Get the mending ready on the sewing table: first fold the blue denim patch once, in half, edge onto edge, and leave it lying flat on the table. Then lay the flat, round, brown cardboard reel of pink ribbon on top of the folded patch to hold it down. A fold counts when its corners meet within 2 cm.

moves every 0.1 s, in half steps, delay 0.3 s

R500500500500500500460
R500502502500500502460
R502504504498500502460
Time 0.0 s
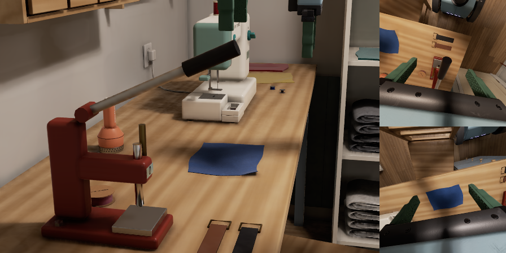C516 R562545548499600500476500403110e636501551 L516520463501600500475501403110e535480392

R505512514495502508466
R508522529493502515500e529562513
R507530535490502519500e540548503
R507534539488502523500e549508488
R508536541486502525500
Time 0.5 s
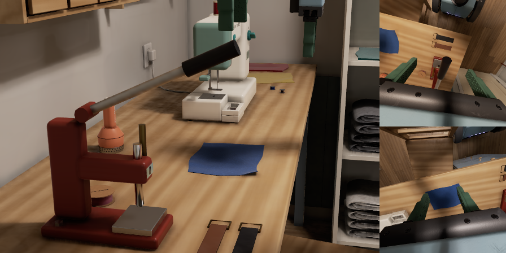C516 R562547552493600497475495403056e639508553 L516520463501600500475501403110e535480392

R514542545486502527500
R516548552483504529500
R517550554483502533500
R517552554483502535500
R518556552483500533500
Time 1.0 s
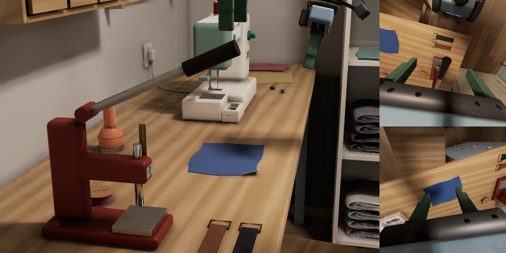C516 R565558563469594483476476406056e652508548 L516520463501600500475501403110e535480392

R516560552483498533500
R504570551485494529500
R490578549492488523500
R458572543501486508500
R429556532513486489500
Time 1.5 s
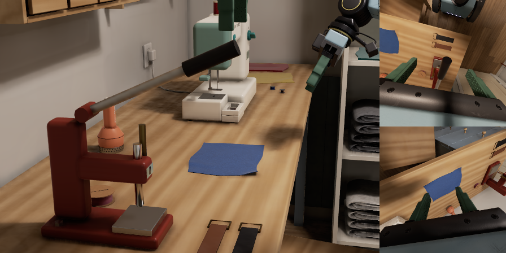C516 R568573578443576469488455411056e656516548 L516520463501600501475501403110e535480392

R409540526520488474500
R405528526523492468500
R405524526521498468500
R407524526523502468500
R414528521523504466500
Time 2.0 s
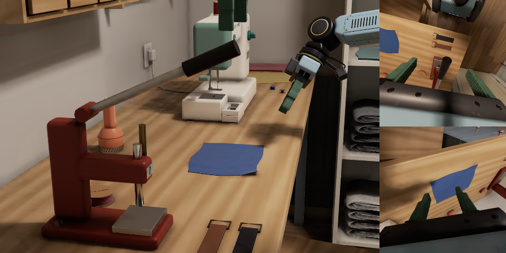C516 R550587587455584471495465406056e633531557 L516520463500600500475501403110e535480392

R423530511523504466500
R440532499523506468500
R457532488521508470500
R475526484516506477500
R487518485511504487500
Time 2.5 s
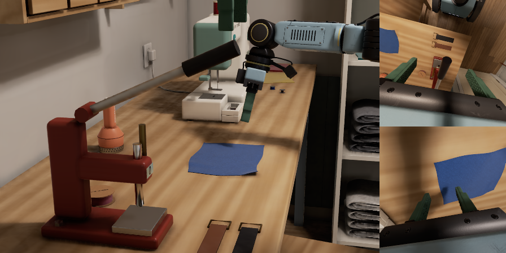C516 R528594591481598490486487402056e600540554 L516520463501600500475501403110e535480392

R497510490507502493500
hold
hold
hold
hold
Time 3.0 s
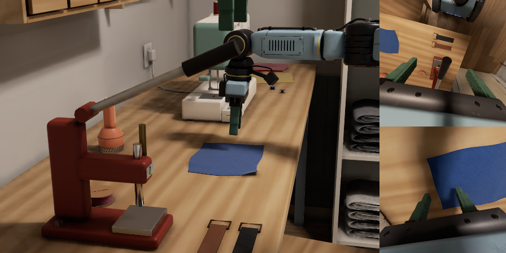C516 R525599588493600499482498402056e594541552 L516520463501600500475501403110e535480392

hold
R500504500
R498514500
R496524498
R494530495
R492530495
R492530497
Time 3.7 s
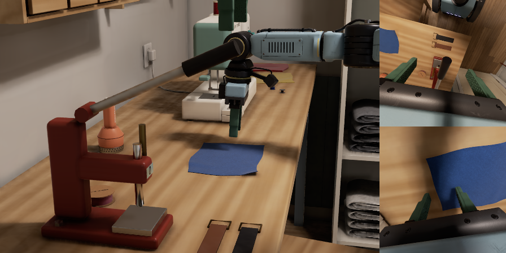C516 R524601588493600499482498402056e593542552 L516520463501600500475501403110e535480392

R494524497
R498516498
R500508500
R500506500
R500508500
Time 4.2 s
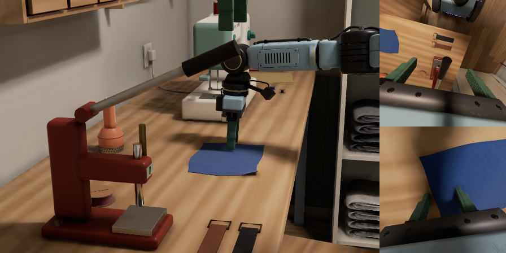C516 R523608587493600499482498402056e591545550 L516520463501600500475501403110e535480392

hold
R500506500
hold
hold
R500506500498500500460
R500506500498500500460
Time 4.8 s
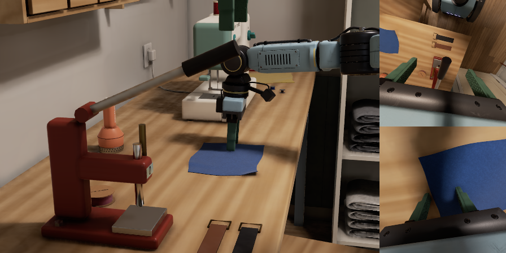C516 R523608587493600500482498402056e591545550 L516520463501600500475501403110e535480392

R498506500498500500460
R498506498498500500490
R502506500500500500490
R502508502500500500493
hold
hold
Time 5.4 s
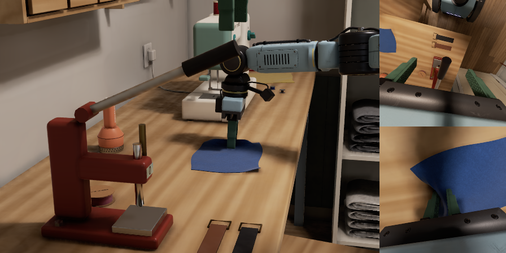C516 R523608587493600499481497402021e591545550 L516520463501600501475501403110e535480392

R502506500
hold
hold
R502506500502500500500
R502504500504500498500
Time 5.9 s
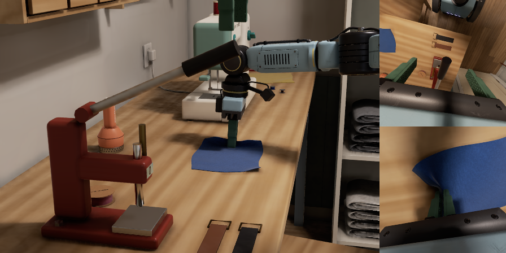C516 R523608587493600498482497402006e591545550 L516520463501600500475501403110e535480392

R502500500510500497500
R500492500518500496500
R500482500527500494495
R500474500535500493500
R499474494537500493500
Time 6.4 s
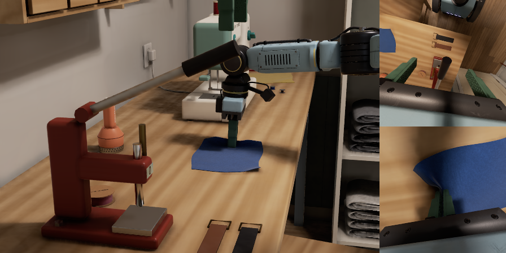C516 R523608587494600504482503402005e593545551 L516520463501600500475501403110e535480392

R497474490537500493500
R495472484537500491500
R494474477535500491500
R493478469535500491500
R493482461537500491500
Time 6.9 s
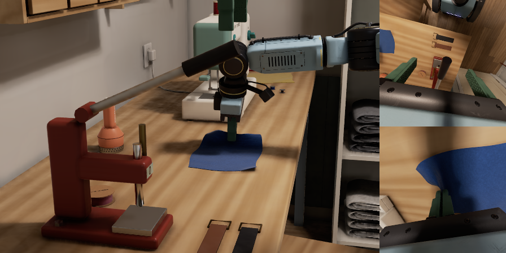C516 R523602585500594535483534408002e596542552 L516520463501600500475501403110e535480392

R490488451537500493500
R489496443533500493500
R489506439527500492500
R487514437521498494500
R487520437514498495500e464512479
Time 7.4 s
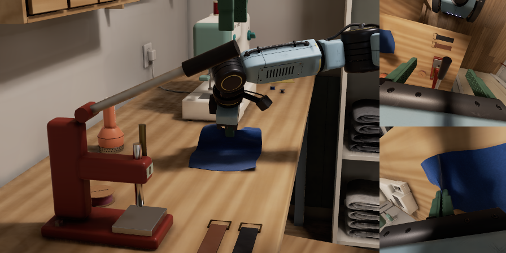C516 R521597574505578563486563424002e590544550 L516520463501600500475501403110e535480392

R489526439508498497500
R490526449504500498500
R493524461
R498514480
hold
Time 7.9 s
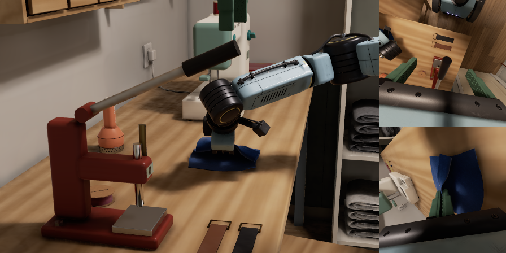C516 R518602558507567574490574433002e580549544 L516520463501600500475501403110e535480392

R500500500
hold
hold
hold
R500496500502498500520
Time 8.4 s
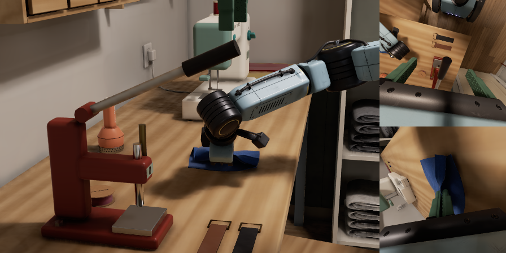C516 R517604554508567574490574434002e579550543 L516520463501600500475501403110e535480392

R500494498
R497492486500500500500
R494490471
R493486461
R494484457
R498476456492500501500e484484495
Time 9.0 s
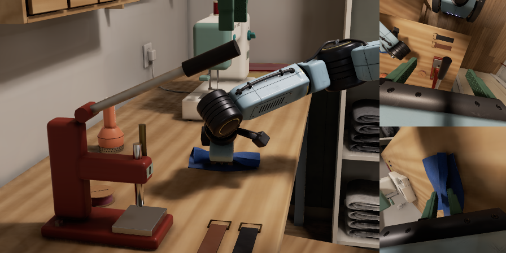C516 R517603551507567574490574434022e578550542 L516520463501600500475501403110e535480392

R500470454482500502500e493466505
R507468466474502504500e507462515
R512470475468500503500e520462522
R514470481465500505500e526460524
R516470481465502505500e532464525
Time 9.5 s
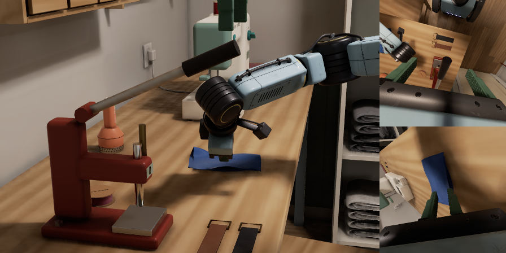C516 R517596539507575566489566426022e576545542 L516520463501600500475501403110e535480392

R514472483468502503500e530474521
R511474485470500503500
R509482489478500502500
R507490495486500501500
R502496496
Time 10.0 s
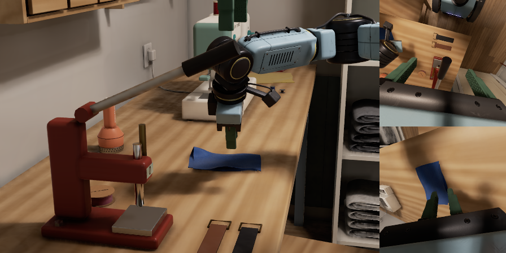C516 R521588534504592540487540409022e584537548 L516521463501600500475501403110e535480392

hold
hold
hold
R497506508494500501538
R496514518488498501500
R495524530482498502500
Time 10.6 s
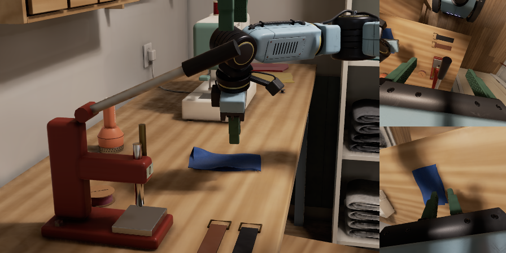C516 R522587533503594534486534407022e586536549 L516520463501600500475501403110e535480392

R491532535474496504500
R490536541470496503500
R490538541470494503500
R493540534476496504500
R494540522482498504500
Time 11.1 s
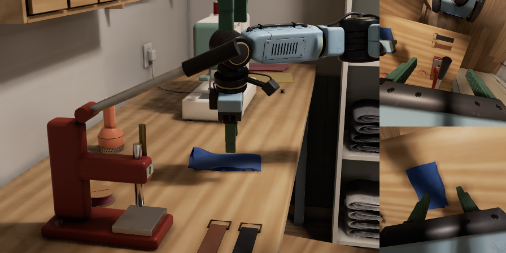C516 R519593541501599515488515402060e591538551 L516520463501600500475501403110e535480392

R497540514490498503500
R497538508494498501500
R498536502
R500530500
R500518500
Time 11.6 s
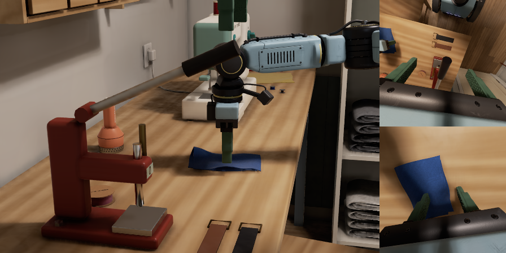C516 R518604547498600500491500400060e593542552 L516520463501600500475501403110e535480392

hold
hold
hold
R500500500500500500461
hold
hold
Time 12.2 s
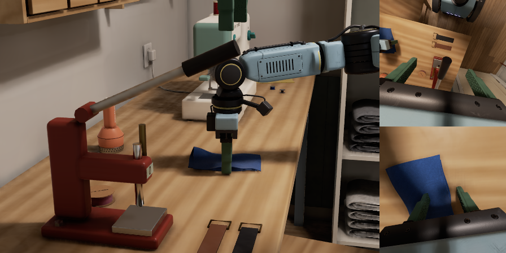C516 R518608547498600500491500400060e593544551 L516520463501600500475501403110e535480392

hold
hold
hold
hold
hold
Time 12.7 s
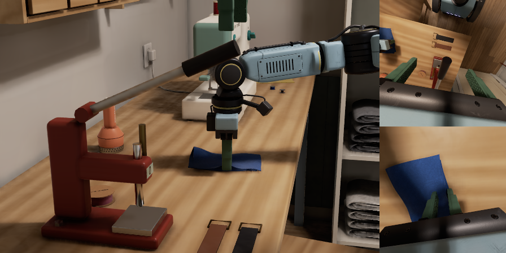C516 R518608547498600500491500400021e593544551 L516520463501600500475501403110e535480392

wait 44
R500500500500500500490
R500500500500500500490
R500500500500500500491
R500500500500500500494
R500500500500500500495
hold
hold
hold
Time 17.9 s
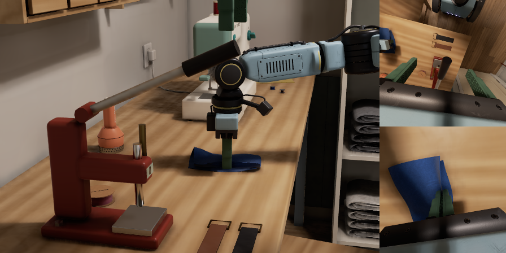C516 R518608547498600500491500400002e593544551 L516520463501600500475501403110e535480392

hold
hold
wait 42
R500492504506502499500
R499482508514506497500
R497470512522508498500
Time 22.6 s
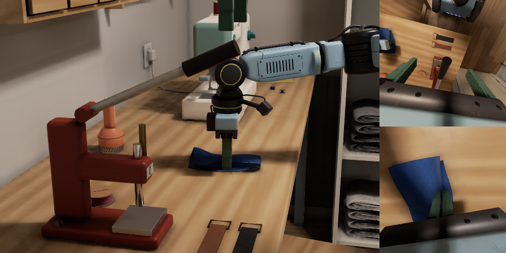C516 R518608547498600500491500400002e593544551 L516520463501600500475501403110e535480392

R495466516528508496500e484482497
R495472516533508495500e478480494
R495482512533508495500e477490492
R495496508533506495500
R496510504531504495500
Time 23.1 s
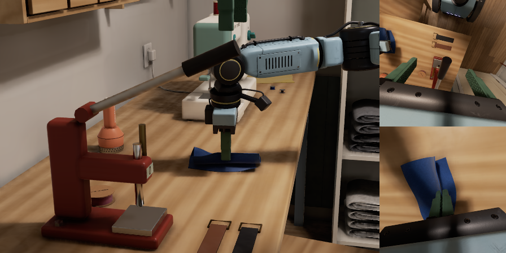C516 R517602550501598518485518403002e589540550 L516520463501600500475501403110e535480392

R496522498520504496500
R498526496510502497500
R500518498
hold
hold
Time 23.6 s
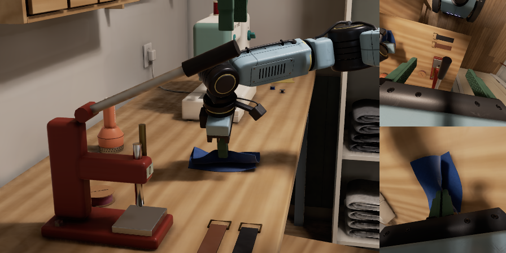C516 R516604551506591541482541411002e584542547 L516520463501600500475501403110e535480392

hold
R497502506500504500500
R497504510500508500500
hold
hold
hold
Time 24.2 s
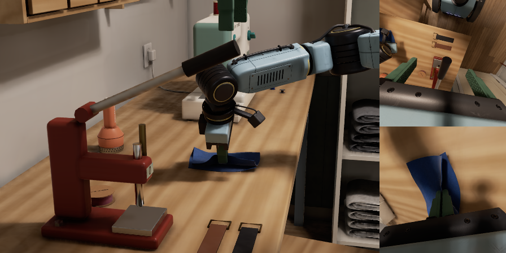C516 R516605552507591541481542411002e583543547 L516520463501600500475501403110e535480392

R500498500500500500520
R500494500
R497492488
R494490473
R491488463
